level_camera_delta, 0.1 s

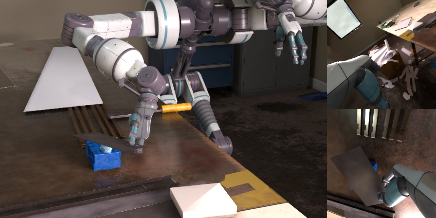R -102 629 1613, -14 21 -97, -6 97 22, 0, tips 22 49 152, 33 64 153, 5 65 154. L 481 447 2080, 0 100 0, -34 0 94, 119, tips 21 14 152, 30 -130 154, 6 -130 154. Camera 1469, 0 30 95, 100 0 0

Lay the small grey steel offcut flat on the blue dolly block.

R500500500500500500500t503532485i496481490m502486493 L500500500
